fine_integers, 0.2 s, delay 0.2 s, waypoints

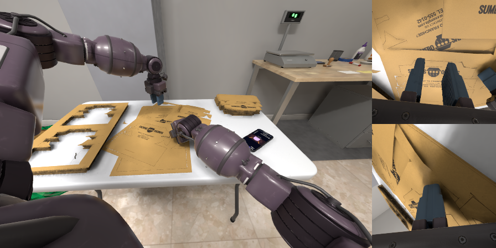R 630 396 17, 20 67 -72, -22 -68 -69, 0. L 665 564 120, 0 0 -100, 20 -98 0, 28. Camera 331 58 416, 59 54 -60, 68 -74 0
63005,39611,1736,-23496,3602,-1323,0,66471,56373,12011,31230,3106,-78,2767

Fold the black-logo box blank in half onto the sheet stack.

63034,39591,1187,-23584,3464,-1185,18,74126,55640,9954,31081,4828,-43,2767
